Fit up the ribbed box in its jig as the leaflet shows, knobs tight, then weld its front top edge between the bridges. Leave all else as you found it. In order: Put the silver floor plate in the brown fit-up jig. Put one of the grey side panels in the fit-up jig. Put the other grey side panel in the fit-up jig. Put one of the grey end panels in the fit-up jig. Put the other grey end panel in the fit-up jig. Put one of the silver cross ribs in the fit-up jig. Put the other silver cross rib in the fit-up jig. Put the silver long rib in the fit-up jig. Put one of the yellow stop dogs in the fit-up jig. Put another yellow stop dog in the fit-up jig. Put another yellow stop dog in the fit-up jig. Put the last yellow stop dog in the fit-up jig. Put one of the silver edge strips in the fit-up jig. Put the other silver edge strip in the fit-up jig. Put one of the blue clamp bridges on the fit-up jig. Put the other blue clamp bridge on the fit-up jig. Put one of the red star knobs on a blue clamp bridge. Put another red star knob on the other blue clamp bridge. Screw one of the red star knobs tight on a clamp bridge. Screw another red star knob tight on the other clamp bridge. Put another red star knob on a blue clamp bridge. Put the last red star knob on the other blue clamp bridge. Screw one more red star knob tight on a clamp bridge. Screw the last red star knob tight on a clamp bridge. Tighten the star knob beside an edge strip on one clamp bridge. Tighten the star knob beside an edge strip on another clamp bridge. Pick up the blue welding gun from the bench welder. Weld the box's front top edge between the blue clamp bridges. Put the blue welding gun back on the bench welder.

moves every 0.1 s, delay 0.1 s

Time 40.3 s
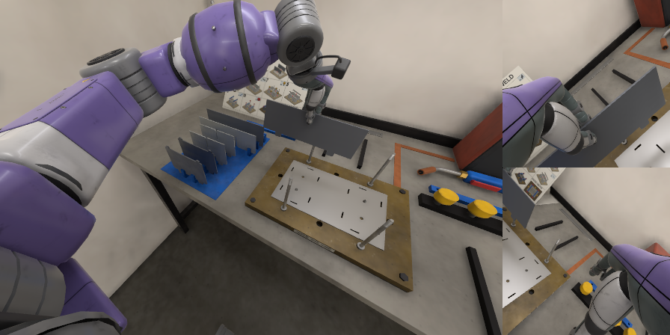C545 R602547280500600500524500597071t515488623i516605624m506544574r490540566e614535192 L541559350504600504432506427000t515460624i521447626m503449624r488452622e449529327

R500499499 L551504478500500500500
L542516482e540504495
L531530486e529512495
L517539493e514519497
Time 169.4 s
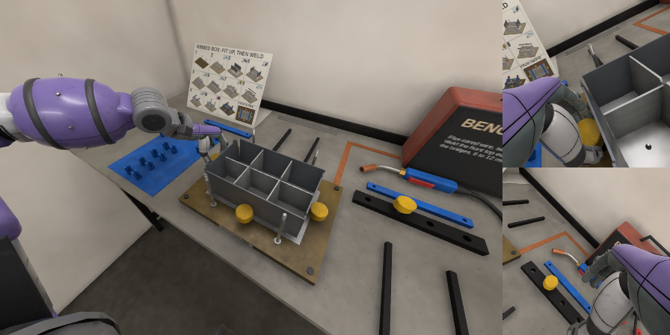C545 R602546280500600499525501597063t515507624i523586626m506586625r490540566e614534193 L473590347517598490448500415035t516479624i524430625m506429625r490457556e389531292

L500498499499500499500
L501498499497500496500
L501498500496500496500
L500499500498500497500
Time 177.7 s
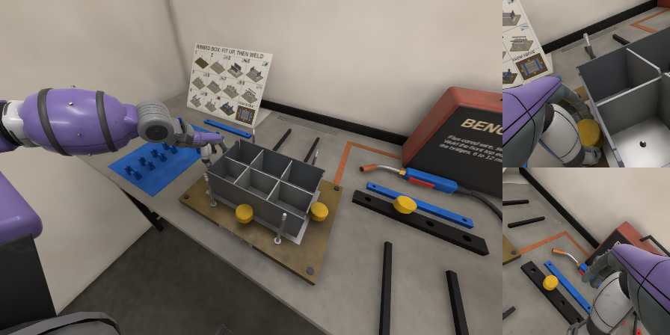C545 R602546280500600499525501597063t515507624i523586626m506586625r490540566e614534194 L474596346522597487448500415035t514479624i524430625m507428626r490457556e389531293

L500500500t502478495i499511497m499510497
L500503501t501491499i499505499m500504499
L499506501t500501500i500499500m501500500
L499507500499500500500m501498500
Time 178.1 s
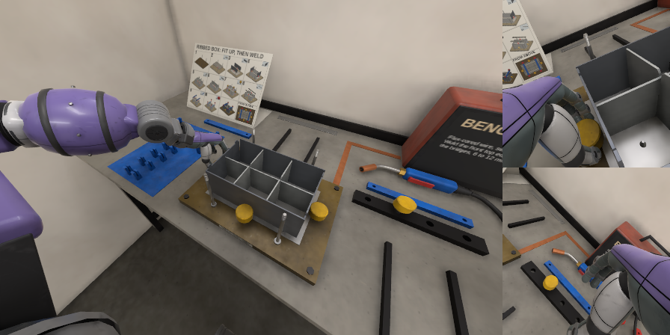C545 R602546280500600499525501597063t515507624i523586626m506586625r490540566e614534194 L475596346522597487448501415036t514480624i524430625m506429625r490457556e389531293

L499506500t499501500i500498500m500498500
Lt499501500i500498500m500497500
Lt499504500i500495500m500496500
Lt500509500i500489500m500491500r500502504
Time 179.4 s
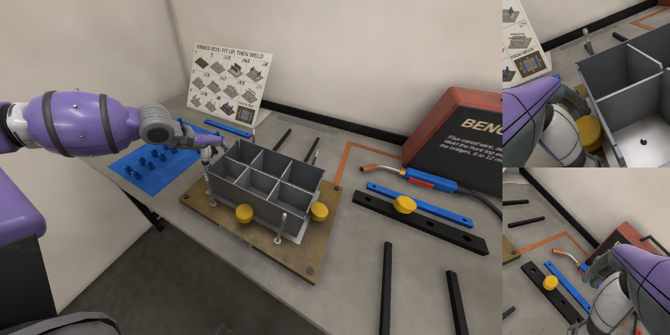C545 R602546280500600499525501597063t515507624i523586626m506586625r490540566e614534194 L474597346522597486448500415064t515493624i524414626m507414626r490460566e389532293

L493479504
L492471505500501500500
L494459504500503501500
L498449503500505501500
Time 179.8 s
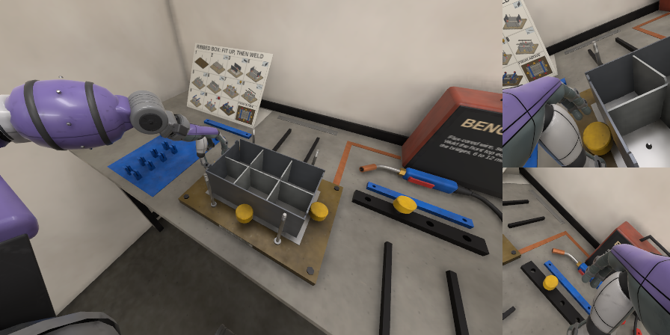C545 R602546280500600499525501597063t515507624i523586626m506586625r490540566e614534194 L472590348522597486447500415064t515493624i524414626m507414626r490460566e388530291

L505444499500507500500
L513446497500507500500
L527456493500508500500
L542472489500508501500
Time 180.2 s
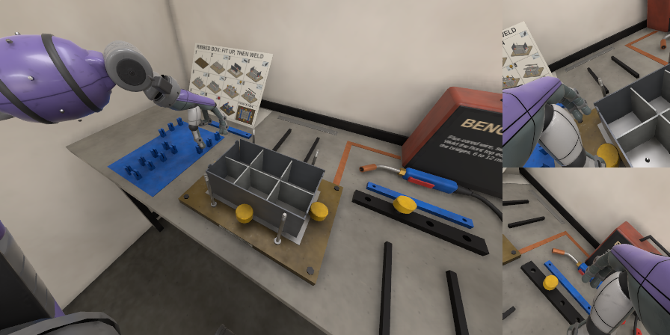C545 R602546280500600499525501597063t515507624i523586626m506586625r490540566e614534194 L473568348520597485440500420064t515493624i524414626m507414626r490460566e388528292

L551488486500508501500
L555498485500507500500e532510535
L556502484500506500500e536508534
L556503484500506500500e541506533
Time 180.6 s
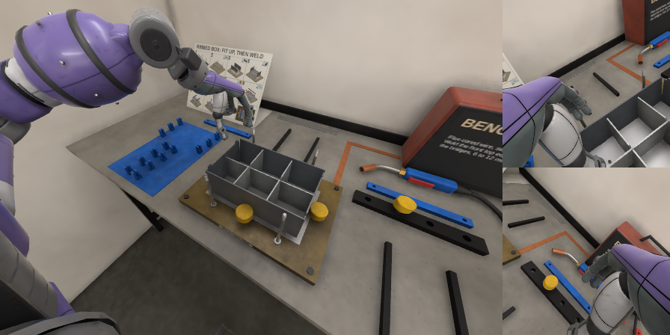C545 R602546280500600499525501597063t515507624i523586626m506586625r490540566e614534194 L493561342518597483432500427064t515493624i524414626m507414626r490460566e400533306

L557504483500507500500
L556504484501506500500
L555504484501506500500
L555504484500506500500
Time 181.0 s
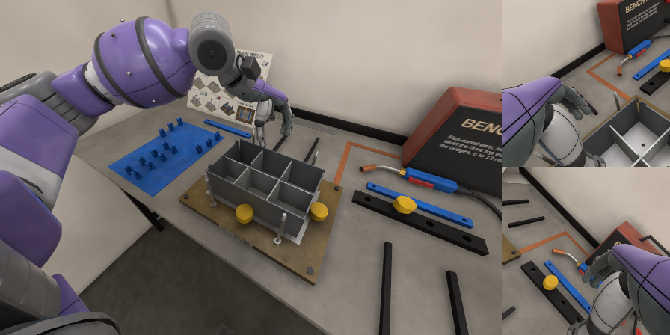C545 R602546280500600499525501597063t515507624i523586626m506586625r490540566e614534194 L516562335516597482426499433064t515493624i524414626m507414626r490460566e418536319

L557504484500506499500e552504517
L556504484501506499500e553501513
L556504483501507500500e554502509
L556503484500506500500e555502505
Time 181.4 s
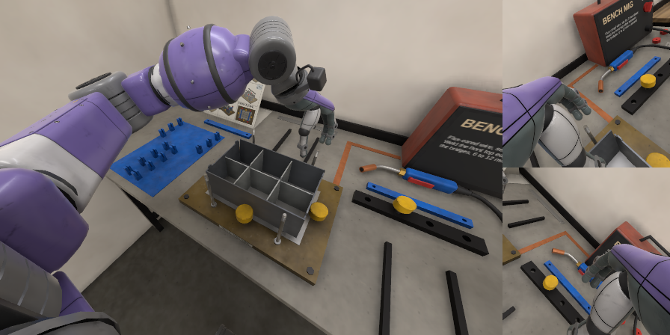C545 R602546280500600499525501597063t515507624i523586626m506586625r490540566e614534194 L539564329514597481420499440064t515493624i524414626m507414626r490460566e440537326

L557504484500506500500e556501501
L555504484501506499500e552498498
L555504484501506499500
L556503484501506499500
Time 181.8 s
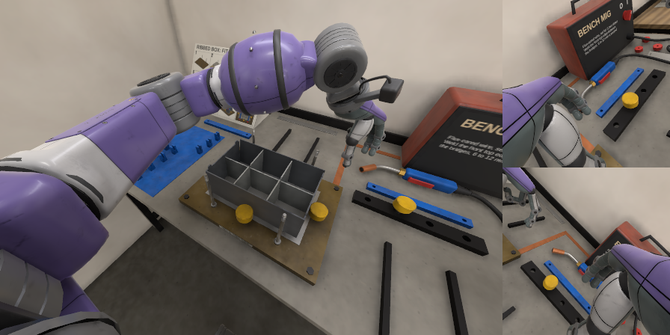C545 R602546280500600499525501597063t515507624i523586626m506586625r490540566e614534194 L562565322511597479415499448064t515493624i524414626m507414626r490460566e463537327

L556503484500506500500
L555505485501506500500
L552514486501507499500
L546525487501507499500
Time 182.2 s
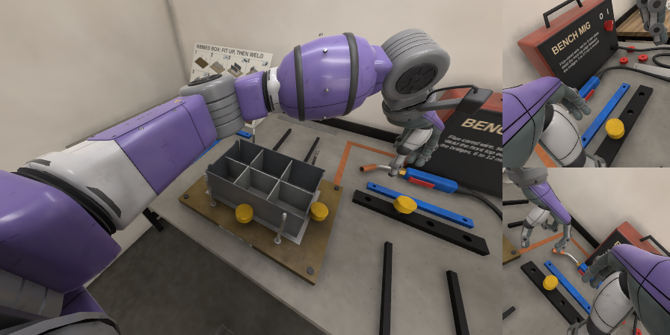C545 R602546280500600499525501597063t515507624i523586626m506586625r490540566e614534194 L585566315509597479410498456064t515493624i524414626m507414626r490460566e486537321

L530540492500507499500e525516483
L514551496500507499500
L503551501501505499500
L500544501501503499500
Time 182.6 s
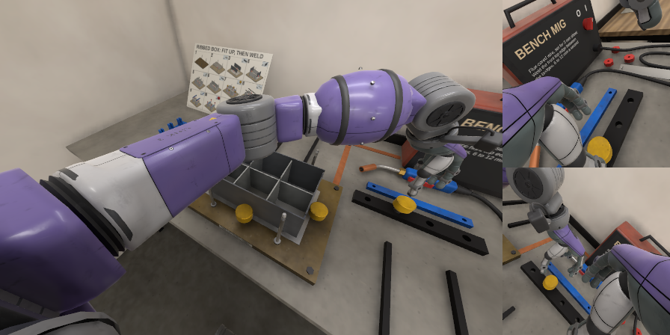C545 R602546280500600499525501597063t515507624i523586626m506586625r490540566e614534194 L598581311507597478406499465064t515493624i524414626m507414626r490460566e498543313

L500530501
L500520500
L500511500500500500500
hold
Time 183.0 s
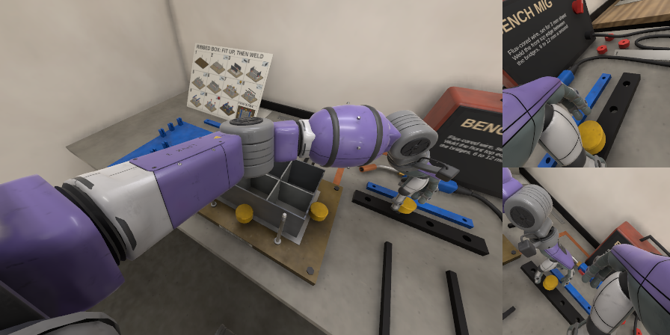C545 R602546280500600499525501597063t515507624i523586626m506586625r490540566e614534194 L599595311507597479405500468064t515493624i524414626m507414626r490460566e497550311

hold
hold
Le499489504
Le499481506
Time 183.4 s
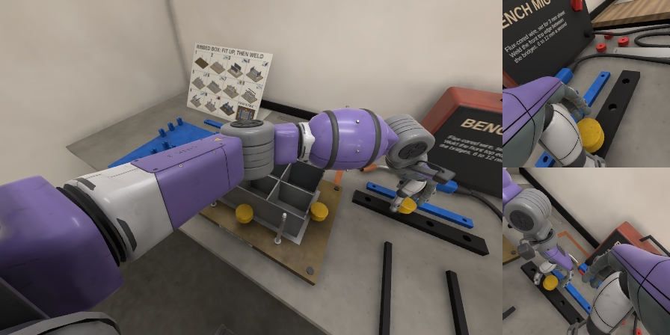C545 R602546280500600499525501597063t515507624i523586626m506586625r490540566e614534194 L599596311507597479405499468064t515493624i524414626m507414626r490460566e497551311

Le500475506
Le501475504
Le502475502
Le504477500
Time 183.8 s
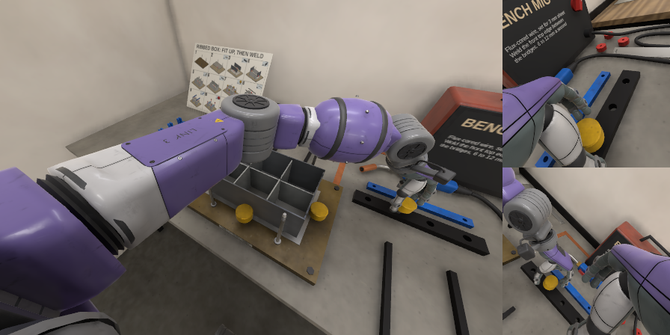C545 R602546280500600499525501597063t515507624i523586626m506586625r490540566e614534194 L599596311507598479405499468064t515493624i524414626m507414626r490460566e498542313

L500500500e504477499
Le504485499
hold
hold
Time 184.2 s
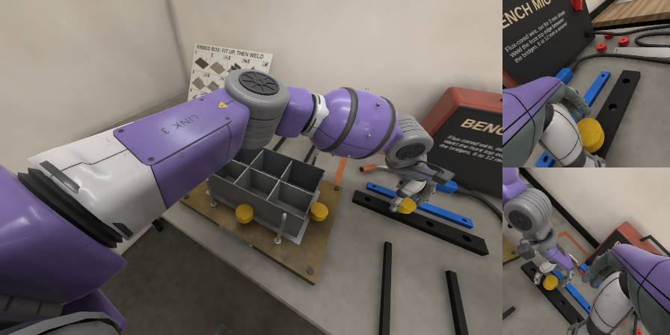C545 R602546280500600499525501597063t515507624i523586626m506586625r490540566e614534193 L599596311507597479405499468064t515493624i524414626m507414626r490460566e499534313

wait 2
Lt500496500i500503500m500504500
Lt500495500i500505500m500505500
Lt500495500m500505500
Lt500495500i500505500m500505500
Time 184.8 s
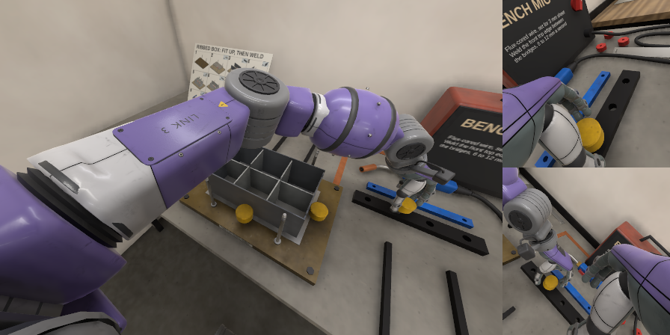C545 R602546280500600499525501597063t515507624i523586626m506586625r490540566e614534194 L599596311506597479405499468056t515489624i524418626m507418626r490460566e499533313

Lt500496500i500505500m500505500
Lt500496500i500505500m500506500
Lt500496500i500506500m500506500
Lt500496500i500506500m500506500
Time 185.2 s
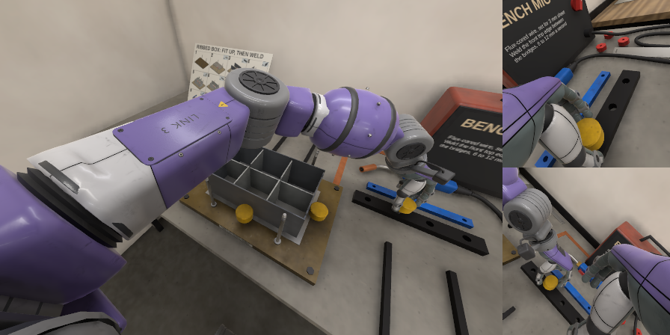C545 R602546280500600499525501597063t515507624i523586626m506586625r490540566e614534194 L599596311506597479405499468046t515485624i524424626m507424626r490460566e499533313

Lt500496500i500506500m500501500
Lt500496500i500506500
Lt500501500i500503500
Lt500491499i499505499m500506499r500500499
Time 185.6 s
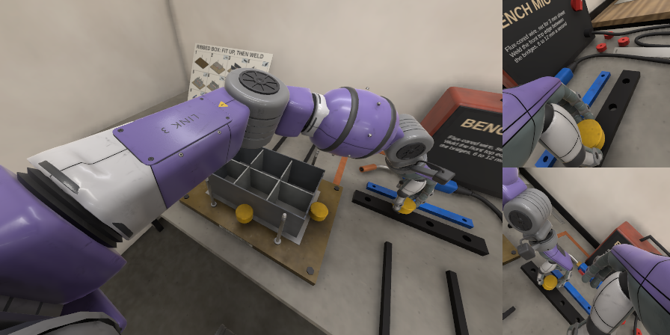C545 R602546280500600499525501597063t515507624i523586626m506586625r490540566e614534194 L599596311507597479405499468039t515482625i524429626m507426626r490460566e499533313

Lt501483497i498509498m499511497r500500497
Lt502476494i498512497m499513496
Lr500500497
Lt502476494i499514496m500513496r500500497
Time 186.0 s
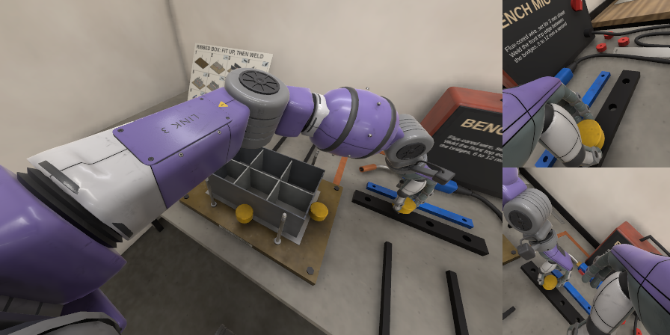C545 R602546280500600499525501597063t515507624i523586626m506586625r490540566e614534194 L599596311507597479405499468035t515480624i524430626m506428625r490460563e499533313

L500498500t501482496i499511497m500511497
L500492500r500500497
L499484501500501500500r500499497
L498472502500503500500t502479495i498512497m500512496
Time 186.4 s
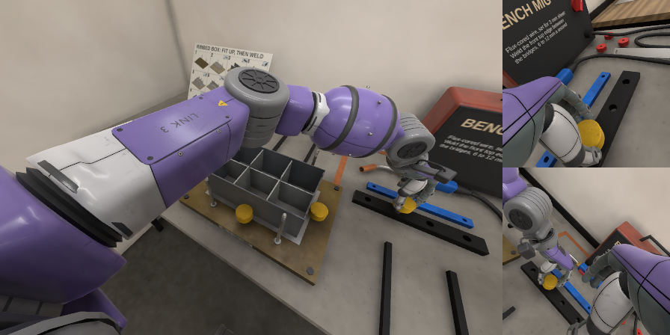C545 R602546280500600499525501597063t515507624i523586626m506586625r490540566e614534193 L599595311506597479405499468036t515480624i524430625m506428626r490460560e499533313

L494468506500505500500t503476494i498513497m500513496r500499498
L484473520500509500500t503473492i498514496m500514495r500499498
L472485534500512500500
L465491542500513500500r500499499e475508515
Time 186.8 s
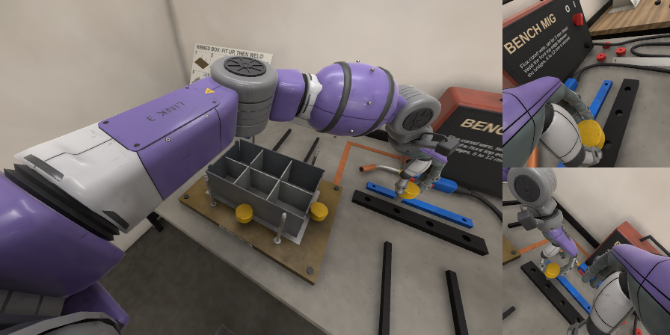C545 R602546280500600499525501597063t515507624i523586626m506586625r490540566e614534194 L594584316504598479403499477035t515480624i524431626m507429626r490458557e495530316

L463492543499514500500t502474493r500499499e476507511
L462492541499514500500e480506509
L460492537500514500500e481505508
L457493532500514500500e480504508
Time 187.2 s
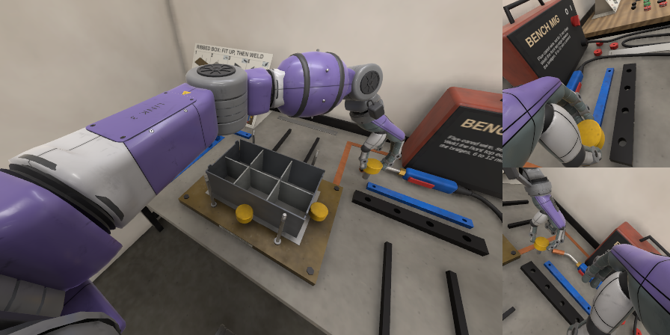C545 R602546280500600499525501597063t515507624i523586626m506586625r490540566e614534193 L579581333501597477400500497035t515480624i524431625m507429626r490457556e486533321

L453491530500515500500e479501508
L450492524500515501500e475500507
L450492518500514501500e473498507
L447492514500513501500e467497507
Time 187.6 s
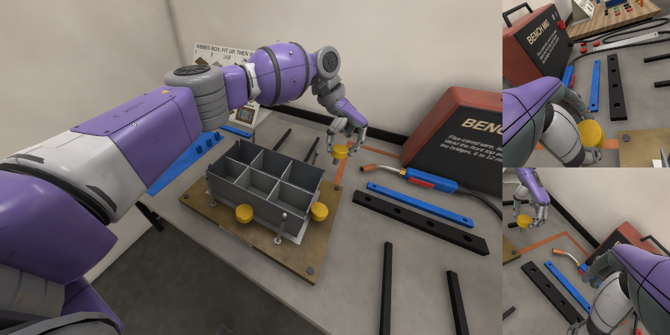C545 R602546280500600499525501597063t515507624i523586626m506586625r490540566e614534193 L559578344496598478402500517035t515480624i524431625m507429626r490457556e476534324

L447493509500513500500e466498507
L446492506500513500500
L446494504500514501500
L450501503500514501500
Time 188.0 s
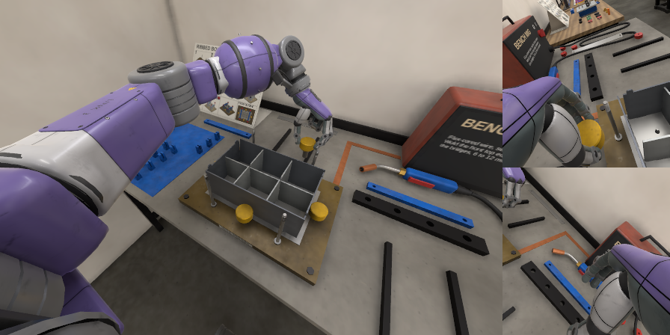C545 R602546280500600499525501597063t515507624i523586626m506586625r490540566e614534193 L537575348493598480406500535035t515480624i524431625m507429626r490457556e461533327

L457511503500514501500
L473525501499511501500
L490532498499507501500e500512499
L498529495500504501500e500509499
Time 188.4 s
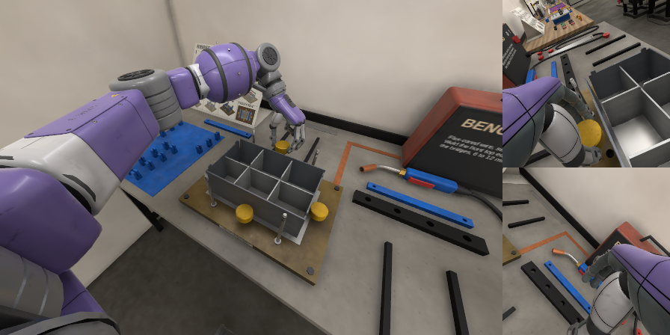C545 R602546280500600499525501597063t515507624i523586626m506586625r490540566e614534193 L522582349489598481414500551035t515480624i524431625m507429626r490457556e452536327

L499519496
L499508498
hold
hold
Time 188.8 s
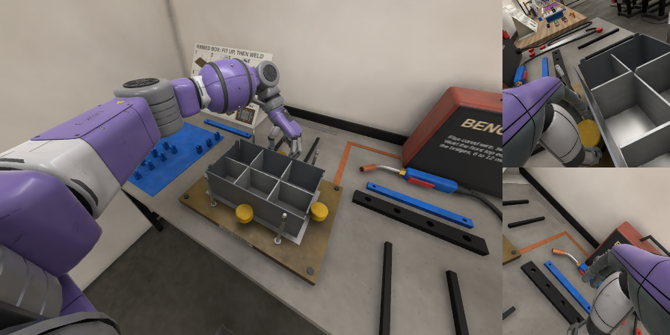C545 R602546280500600499525501597063t515507624i523586626m506586625r490540566e614534193 L521589348488598482415500553035t515480624i524431625m507429626r490457556e452540327

hold
L500500498499500501500
L499500495498500502500
L499500494
L499500497499500501500
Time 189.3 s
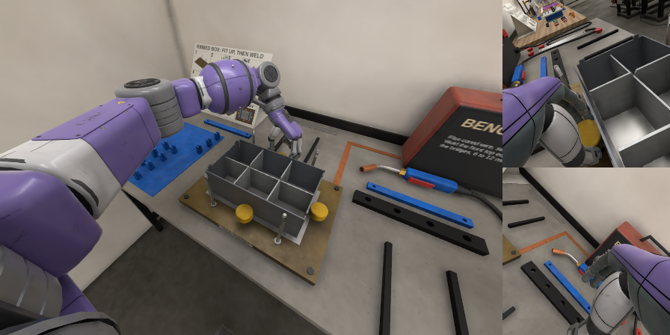C545 R602546280500600499525501597063t515507624i523586626m506586625r490540566e614534193 L521589347486597480415499553035t515480624i524431625m507429626r490457556e452540327

L499501499
L500502500
L500503500
L500503500t504473493
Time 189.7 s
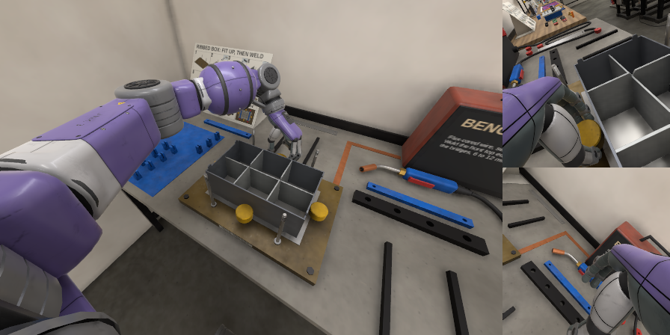C545 R602546280500600499525501597063t515507624i523586626m506586625r490540566e614534193 L521590346486597479415499553035t514480624i524431625m507429626r490457556e452540327

L500502500
L500502500
L500503500
L500503499
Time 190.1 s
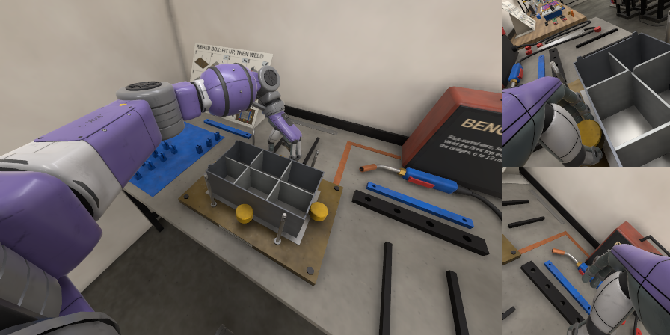C545 R602546280500600499525501597063t515507624i523586626m506586625r490540566e614534194 L521591347486597479415499553035t515480624i524431625m507429625r490457556e452541327

L500502499
hold
L500501500
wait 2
L501496501
L501491502
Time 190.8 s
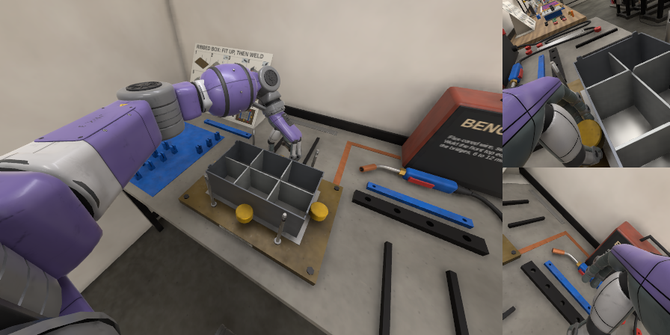C545 R602546280500600499525501597063t515507624i523586626m506586625r490540566e614534194 L521591347486597479415499553035t516480624i524431625m507429625r490457556e452541327

L502491502
L501495501
hold
hold
L499498500501500499500
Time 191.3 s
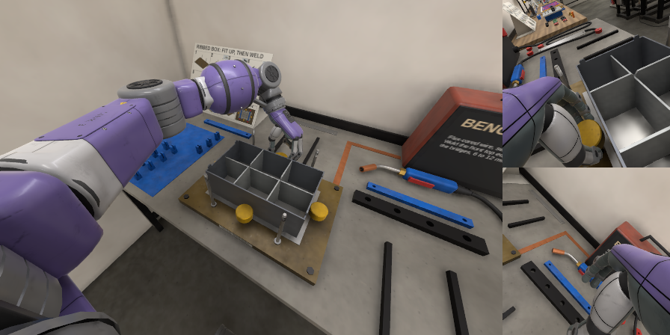C545 R602546280500600499525501597063t515507624i523586626m506586625r490540566e614534193 L521589347486597479415499553035t516480624i524431625m507429625r490457556e453540327

hold
L498499500
hold
L500501500
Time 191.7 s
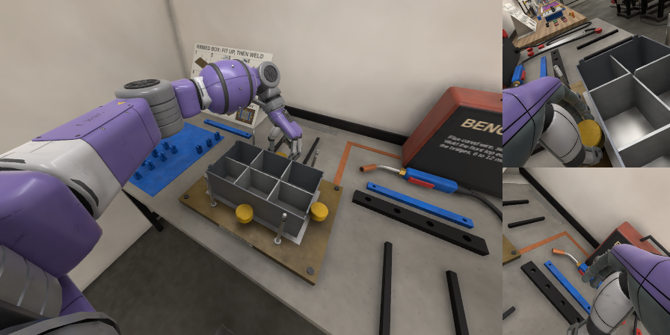C545 R602546280500600499525501597063t515507624i523586626m506586625r490540566e614534194 L521589347487597480415499553035t516480624i524431625m507429625r490457556e452540327

L500502500
L500502500
L500502500
L500503500
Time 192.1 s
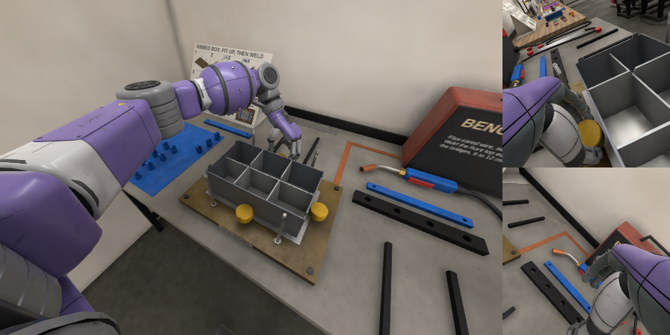C545 R602546280500600499525501597063t515507624i523586626m506586625r490540566e614534193 L521590347487597480415499553035t516480624i524431625m507429625r490457556e452541327

L500503500t502473493i499513497m499513496
L501503500
L501502499
L500502499
